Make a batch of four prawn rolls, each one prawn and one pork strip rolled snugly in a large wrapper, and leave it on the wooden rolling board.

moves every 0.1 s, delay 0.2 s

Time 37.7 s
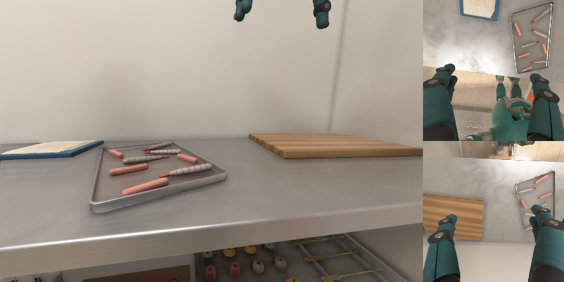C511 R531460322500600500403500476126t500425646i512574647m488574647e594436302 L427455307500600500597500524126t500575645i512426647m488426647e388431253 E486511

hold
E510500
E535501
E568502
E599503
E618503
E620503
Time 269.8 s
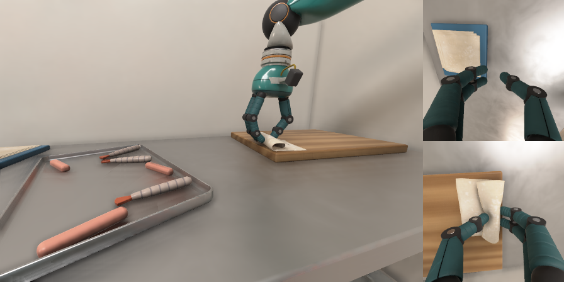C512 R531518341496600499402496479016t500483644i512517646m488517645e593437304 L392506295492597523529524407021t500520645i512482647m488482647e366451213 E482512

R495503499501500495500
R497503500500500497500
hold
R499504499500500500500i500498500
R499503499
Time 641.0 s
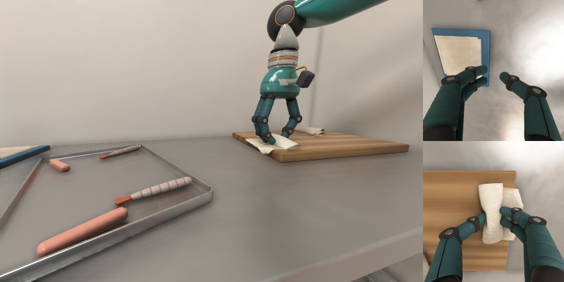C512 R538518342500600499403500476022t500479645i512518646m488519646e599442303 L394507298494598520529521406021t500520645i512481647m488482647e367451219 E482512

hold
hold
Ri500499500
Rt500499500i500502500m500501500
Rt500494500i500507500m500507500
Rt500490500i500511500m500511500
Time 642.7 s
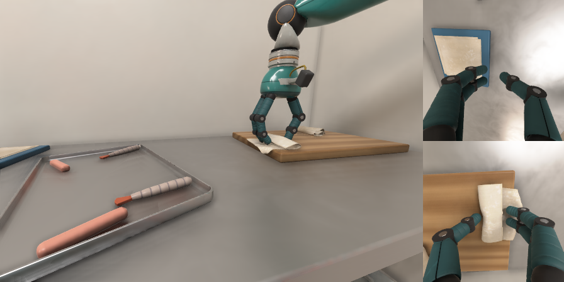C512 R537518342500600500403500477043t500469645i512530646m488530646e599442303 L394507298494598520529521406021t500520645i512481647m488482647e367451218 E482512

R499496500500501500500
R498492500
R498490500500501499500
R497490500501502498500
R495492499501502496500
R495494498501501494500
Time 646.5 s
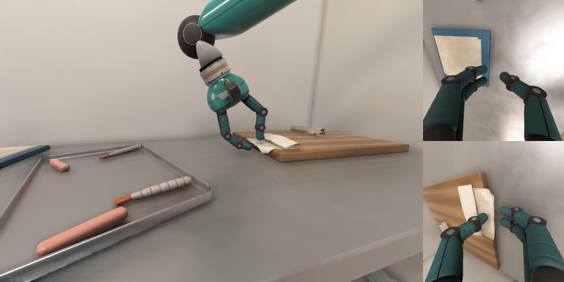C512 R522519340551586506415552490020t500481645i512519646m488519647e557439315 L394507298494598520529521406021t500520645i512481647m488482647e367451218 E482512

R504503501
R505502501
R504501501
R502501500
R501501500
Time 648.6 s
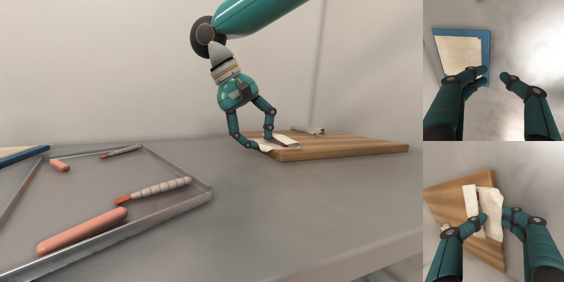C512 R527519341550587506414550491021t500480645i512519646m488519647e563439315 L394507298494598520529521406021t500520645i512481647m488482647e367451218 E482512

hold
Rt500505500i500496500m500495500
hold
Rt500505500i500496500m500494500
Rt500505500i500496500m500494500
Rt500505500i500496500m500494500
Rt500505500i500496500m500494500
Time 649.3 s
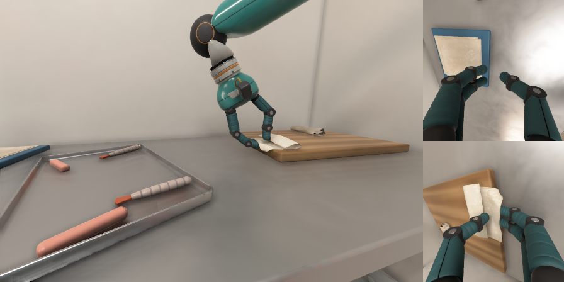C512 R527519341550587506414550491013t500485645i512515646m488514647e563439315 L394507298494598520529521406021t500520645i512481647m488482647e367451218 E482512

Rt500505500i500496500m500494500
Rt500505500i500496500m500494499
Rt500505500i500496500m500493499
Rt500505500i500495500m500495499
Rt500505500i500495500m500498499
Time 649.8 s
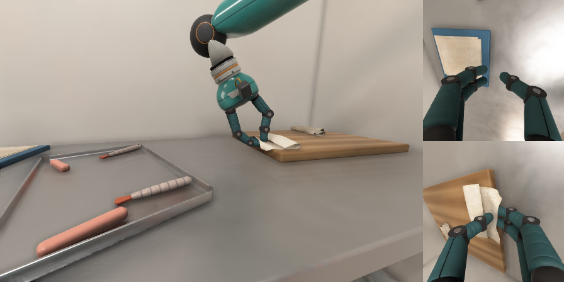C512 R527519341549587506414550491000t500492646i512509646m488508648e563439315 L394507298494598520529521406021t500520645i512481647m488482647e367451218 E482512

Rt500505500i500495500
Rt500503499i500494499
Rt500502499i500493499
Rt500506497i500496498m500495498
R501500500t500510496i500494497m500493497
R501499500t500510496
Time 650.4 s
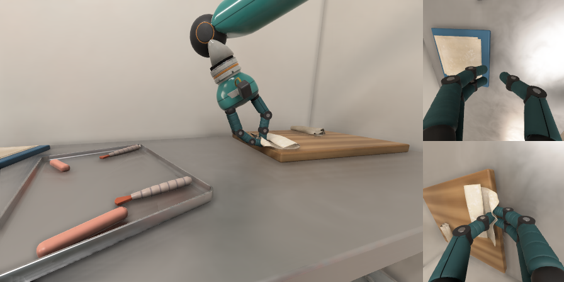C512 R527519341549587506414550491000t500494647i512506648m488508648e563439315 L394507298494598520529521406021t500520645i512481647m488482647e367451219 E482512

R501498500499500502500
R502496500499500503500
R503495501500500504500
R503495501500499505500m500492497
R503495501499498507500
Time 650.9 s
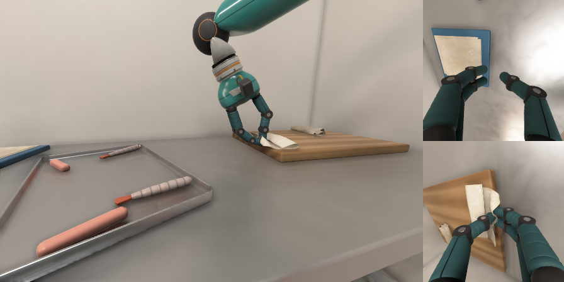C512 R527518341547588505412547490000t500496647i512507648m488508647e566438314 L394507298494598520529521406021t500520645i512481647m488482647e367451218 E482512

R504495501499498508500
R505496501499499509500e521496494
R505496501499499510500
R505497500498498511500
R506498500498498510500
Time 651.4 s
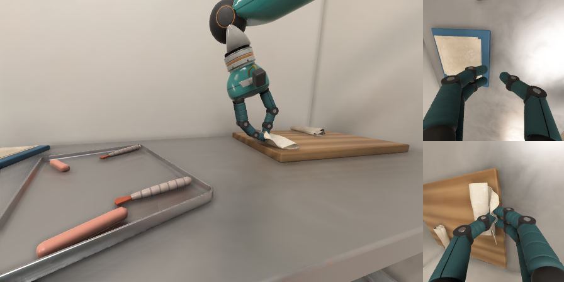C512 R529515341533594505407533487000t500496647i512507648m488508647e577437311 L394506298494598520529521407021t500520645i512481647m488482647e367450218 E482512

R507497501499499510500
R507497502498499511500
R507498501498498511500
R506499501498498511500
R506499502498499511500
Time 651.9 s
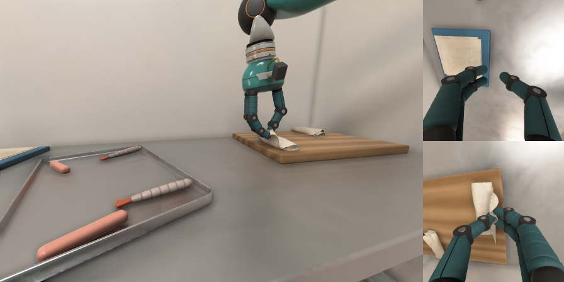C512 R533515342513599502402513484000t500496647i512507648m488508647e591440307 L394507298494598520529521406021t500520645i512481647m488482647e367451218 E482512

R507499502498499510500
R507499502498499510500
R507499501498499510500
R508500502498499510500
R508501502498499510500
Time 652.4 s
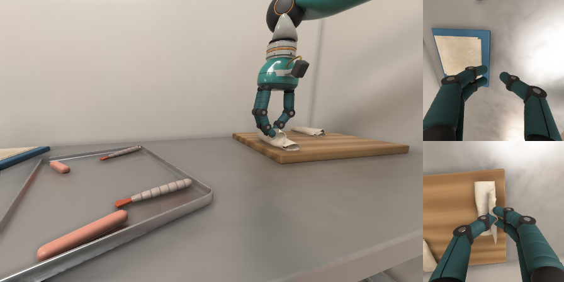C512 R535514343493600499402493481000t500496647i512507648m488508647e601443301 L394507298494598520529521406021t500520645i512481647m488482647e367451218 E482512

R506501502498499508500
R504501501499499506500
hold
R501500500500500501500
hold
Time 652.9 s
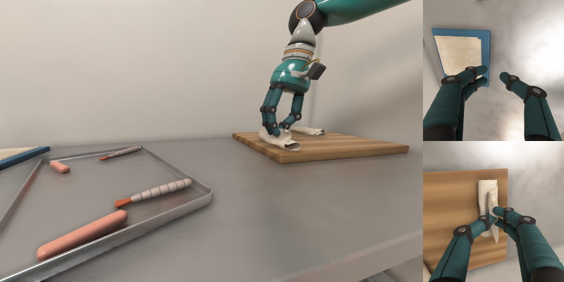C512 R538514343478598496405478480000t500496647i512507648m488508647e607445298 L394507298494598520529521406021t500520645i512481647m488482647e367451218 E482512

hold
R500501500499500501500
R500501500499500503500
R502500500499499505500
R504499501499499505500
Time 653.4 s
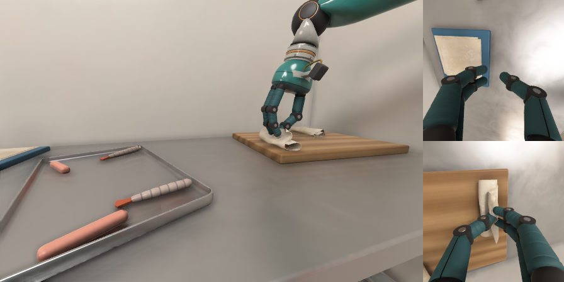C512 R538515343477597495405476480000t500496647i512507648m488508647e608446297 L394507298494598520529521406021t500520645i512481647m488482647e367451218 E482512

R505500501499499506500
R505501501499499506500
R505501501499499506500
R504501501498499506500
R503501501498500505500
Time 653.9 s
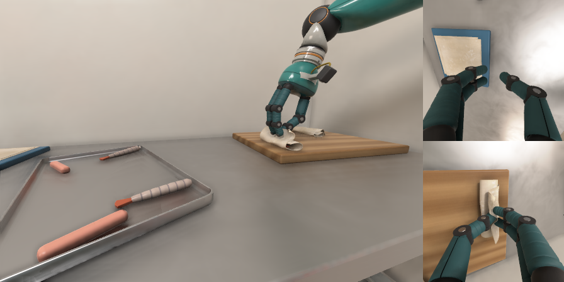C512 R540514344466594493409466478000t500496647i512507648m488508647e611447294 L394507298494598520529521406021t500520645i512481647m488482647e367451218 E482512

R502501501499500504500
hold
hold
hold
R501500499501500497500t500506497i500494498m500494498
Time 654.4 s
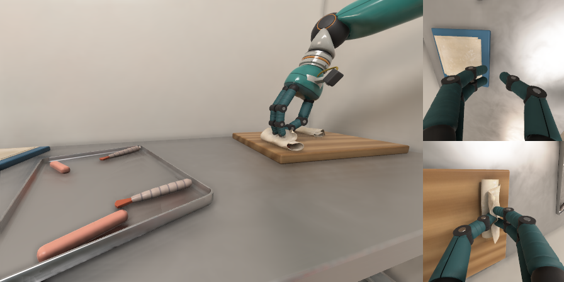C512 R542515344460591490411459479000t500496647i512507648m488508647e613448293 L394507298494598520529521406021t500520645i512481647m488482647e367451218 E482512

R502500499501500494500t500499498i500500498m500500498
R503501499501500493500t500491499i500506499m500505499
R503502500502500493500t500489499i500508499m500508499
R504502501502501492500t500489500i500508500
R504502501502501492500t500494500i500504500e494494503
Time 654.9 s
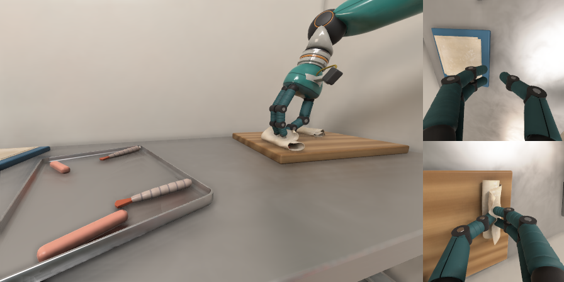C512 R543515344468594492408467478001t500491645i512509646m488509646e611447294 L394507298494598520529521406021t500520645i512481647m488482647e367451218 E482512

Rt500498500
hold
hold
hold
hold
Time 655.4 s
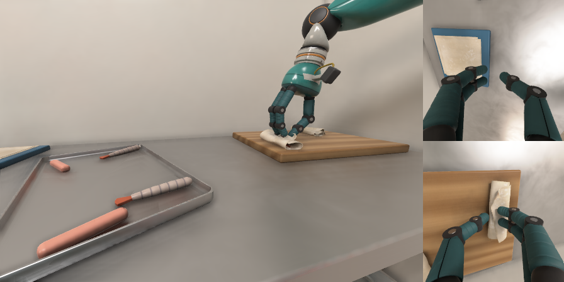C512 R544515344476597494406475478014t500483645i512515646m488515646e610445295 L394507298494598520529521406021t500520645i512481647m488482647e367451218 E482512

R500498500500500498500
R500497500501501496500
R499497501501501496500
R499497500501501497500
R499497500501501497500
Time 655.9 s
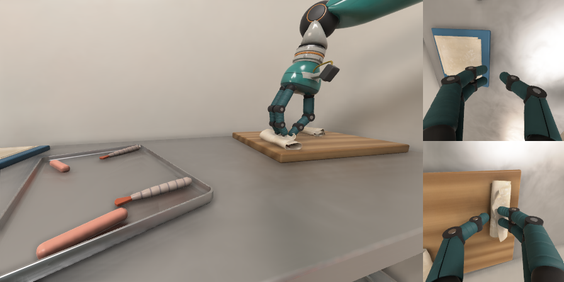C512 R544515344479598495405479479014t500483645i512515646m488515646e609445295 L394507298494598520529521406021t500520645i512481647m488482647e367451218 E482512

R499497499501501496500
hold
hold
hold
hold
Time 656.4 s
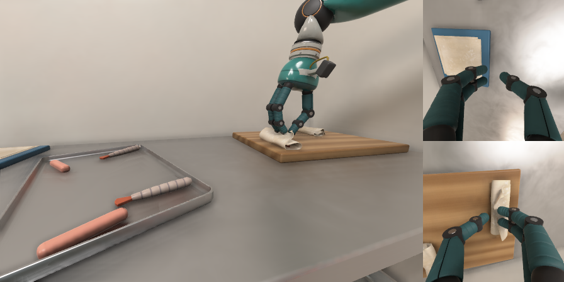C512 R544513344484599497403484480014t500483645i512515646m488515646e608444296 L394507298494598520529521406021t500520645i512481647m488482647e367451218 E482512

hold
hold
R498500500500500499500t500492500i500509500m500509500
R497500500500500498500t500483500i500517500m500517500
R495500499501501496500
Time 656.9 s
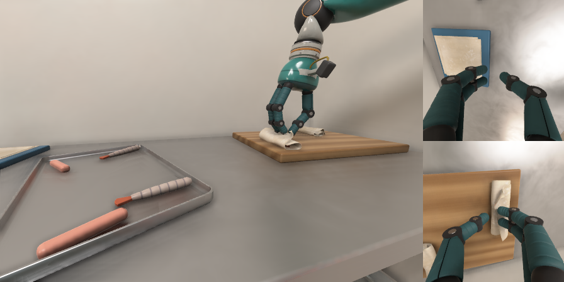C512 R544514344485599497403485480017t500482645i512516646m488517646e608444297 L394507298494598520529521406021t500520645i512481647m488482647e367451218 E482512

R494501498501501495500t500490500
R494501498501501493500
R494501499501502492500
R494502500502502492500
R495504500502501493500
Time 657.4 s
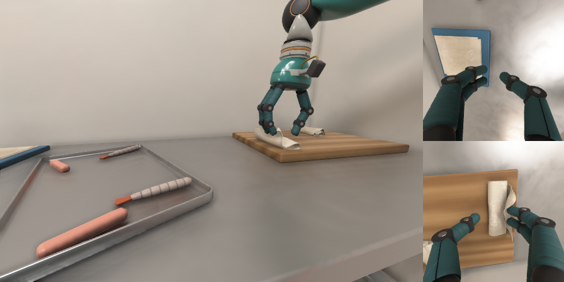C512 R541514343496600499402496482047t500467646i512532647m488532646e602442300 L394507298494598520529521406021t500520645i512481647m488482647e367451218 E482512

R497505499501500493500
R498505499501500493500
R498506499501500495500
R498506499501500496500
R500505500501500497500
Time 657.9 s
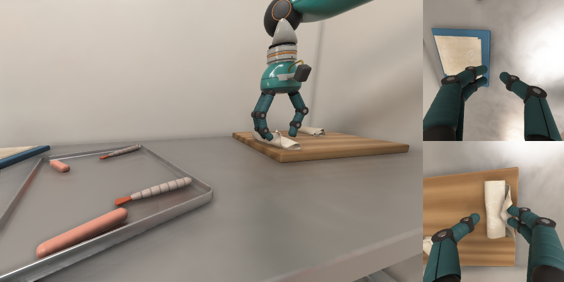C512 R539516343508600501402508483048t500467646i512532647m488532646e597441304 L394507298494598520529521406021t500520645i512481647m488482647e367451218 E482512

R501503500500500498500
hold
hold
R499501500
R497500500500500499500
R496500499m500500501
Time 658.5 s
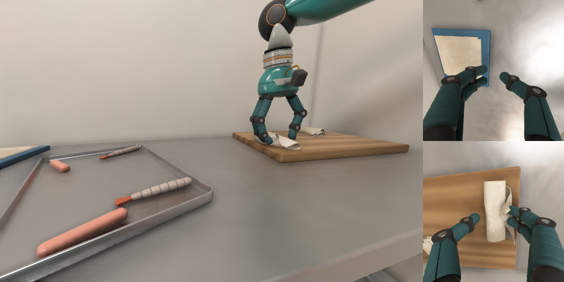C512 R539518343511599502402512483048t500467646i512532646m488532646e595442305 L394507298494598520529521406021t500520645i512481647m488482647e367451218 E482512

R496500499
R497500499500500499500
R497500500
R496501500
R496501500m500502500
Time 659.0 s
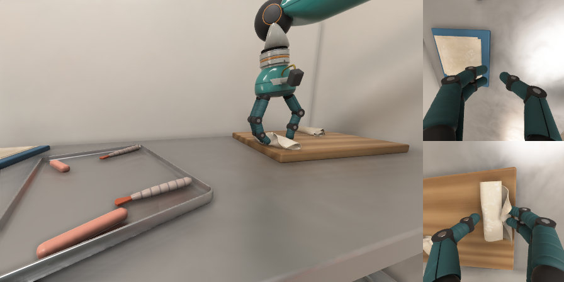C512 R537518343513599502402513483047t500467646i512532646m488530647e593441306 L394507298494598520529521406021t500520645i512481647m488482647e367451218 E482512

R498501500m500503501
Rm500504501
hold
Rm500505501
hold
Rm500506501
hold
Rm500506500
Rm500506500
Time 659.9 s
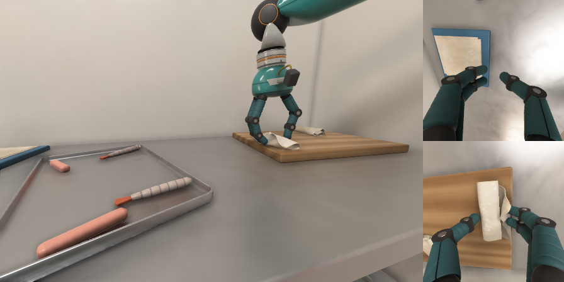C512 R536518343513599502402513483047t500467646i512532646m488530647e592441307 L394507298494598520529521406021t500520645i512481647m488482647e367451218 E482512

Rm500506500
Rm500505501
hold
R500500500501500499500t500505500i500495500m500497501
Rm500496500
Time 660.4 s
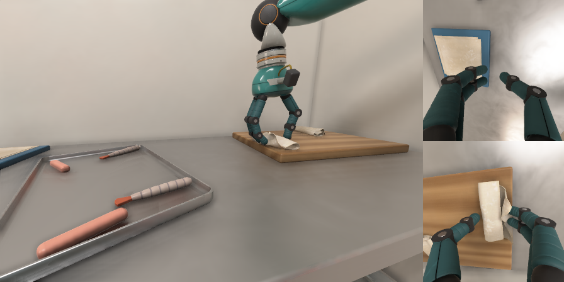C512 R536518343513599502402513483048t500467646i512532646m488533646e592441307 L394507298494598520529521406021t500520645i512481647m488482647e367451218 E482512

R499498500500500498500i500496500m500495500
R498496499500500496500i500499500m500498500
R497496499501500495500t500507498i500496499m500495499e489493503
R496497500501500495500t500501500i500499500m500498500
R495497500501500495500t500499500
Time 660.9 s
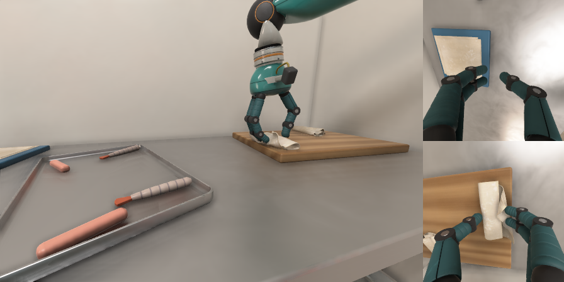C512 R536516342518598503403519483038t500473645i512527646m488529646e589440308 L394507298494598520529521406021t500520645i512481647m488482647e367450218 E482512

R494498500501500495500i500501501
R495498500501500496500
R495499499501500496500
R496500498501500495500
R496501499500500495500
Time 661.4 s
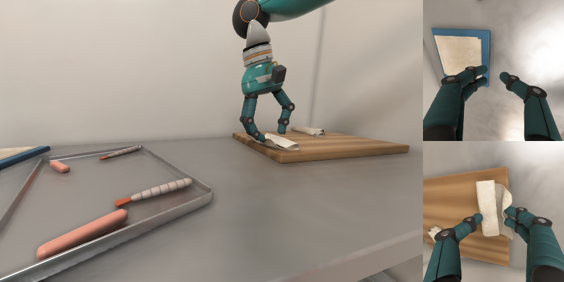C512 R533515342526596505405526483037t500472645i512527647m488527646e584439309 L394507298494598520529521406021t500520645i512481647m488482647e367451218 E482512

R496502499500500496500
R497503499501500497500
R497503499501500497500
hold
R499501500500500499500
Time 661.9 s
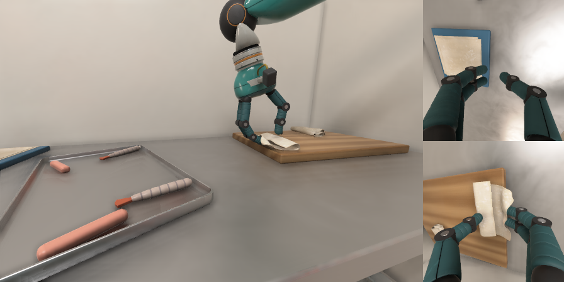C512 R531516341534594506408535484038t500472645i512527647m488527646e577438312 L394507298494598520529521406021t500520645i512481647m488482647e367451218 E482512

hold
hold
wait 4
R498500500500500499500t500505500i500494500m500495500
R497501499
R497501499500500498500i500494500
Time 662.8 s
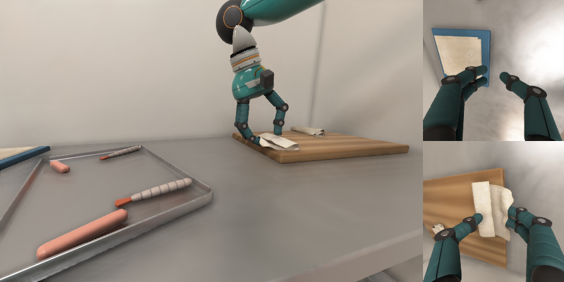C512 R531517342535593506408536484036t500473645i512526647m488526646e576438312 L394507298494598520529521406021t500520645i512481647m488482647e367451218 E482512

R498501499t500505500i500494500m500495500
R498500499501500499500t500505500i500494500m500495500
R497500499501500498500i500494500
R497500500t500505500i500494499m500495500
R497501500500500499500t500504500i500494499m500495500
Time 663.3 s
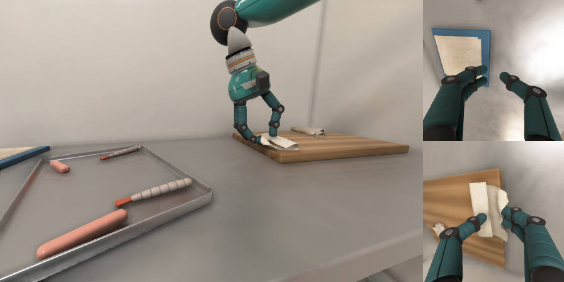C512 R529517341538592507409539484020t500481645i512517647m488519646e573438313 L394507298494598520529521406021t500520645i512481647m488482647e367451218 E482512

R497501500500500499500t500504500i500494500m500495500
R498500500500500498500t500505500m500495500
R498501499i500496500m500495500
R498501499500500499500t500504500i500495500m500495500
R499501500500500499500t500505500i500495500m500495500
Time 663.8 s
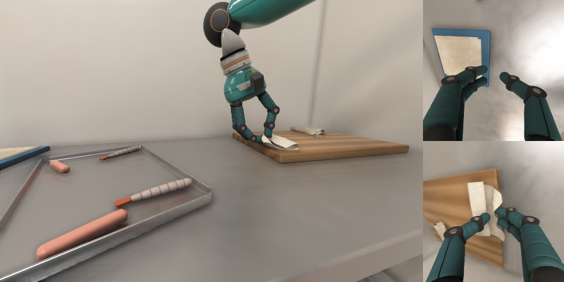C512 R528517341541591507410541484007t500487645i512509647m488512647e571439314 L394507298494598520529521406021t500520645i512481647m488482647e367451218 E482512

Ri500495500m500495500
Rt500505500i500495500m500495500
Rt500505500i500495500m500495500
Rt500505500m500495500
Rt500506500m500495500
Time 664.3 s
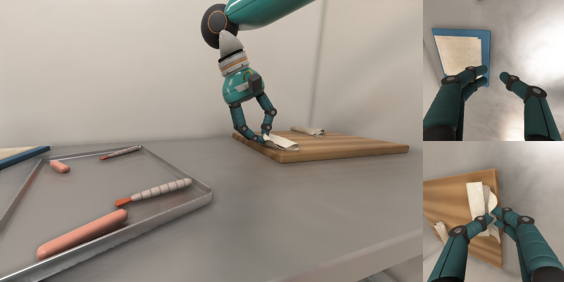C512 R528517341541591507411542484000t500492646i512505647m488506647e570439314 L394507298494598520529521406021t500520645i512481647m488482647e367451218 E482512

Rt500504498i500495498m500498499
Rt500508496i500491496m500494497
Rt500509496m500493497
hold
hold
Rt500509496
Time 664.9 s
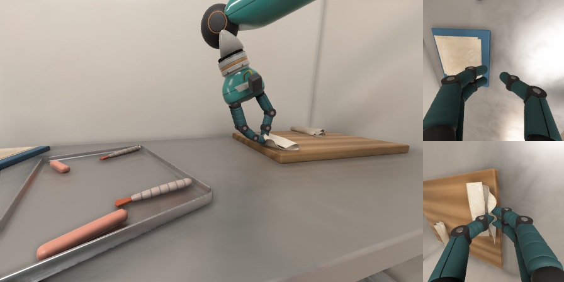C512 R528517341541591507411542484000t500493647i512505648m488504647e570439314 L394507298494598520529521406021t500520645i512481647m488482647e367451218 E482512

hold
R501499500500500502500
R502499500499500505500
R503499501499500508500
R503499501499500509500
R504499501498500510500
R504499501498500510500e521500493
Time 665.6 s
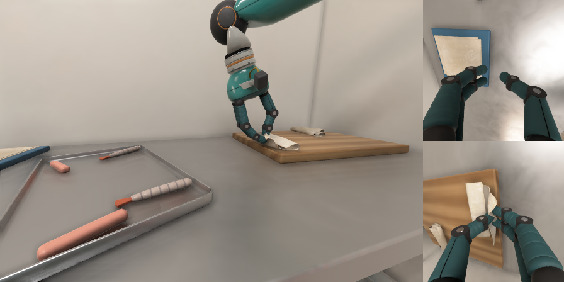C512 R529517341532595506407532484000t500493647i512505648m488503647e577439312 L394507298494598520529521406021t500520645i512481647m488482647e367451218 E482512

R504499501498500510500
R504499500498500510500
R504500500498500511500
R503500501498500510500
R504500501498499510500
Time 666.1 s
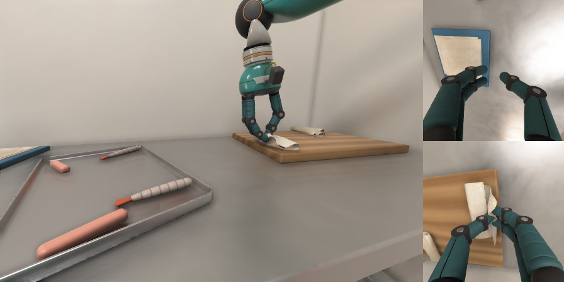C512 R530517341515599503403515483000t500493647i512505648m488503647e586440309 L394507298494598520529521406021t500520645i512481647m488482647e367451218 E482512

R504500501498499510500
R504500500498499510500
R504501500499499509500
R504500501499500506500
R504500501499500503500
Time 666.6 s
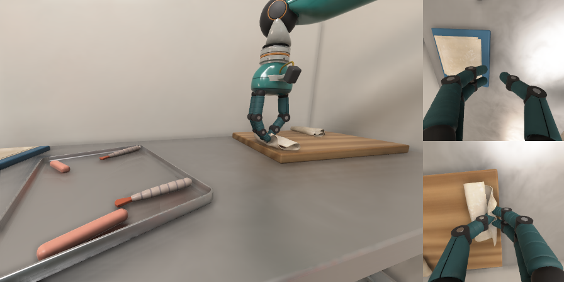C512 R532517341494600499402494481000t500493647i512505648m488503647e598443304 L394507298494598520529521406021t500520645i512481647m488482647e367451218 E482512

R504501502499500502500
R504501501
R503501500500500501500
R502500500
R502500500
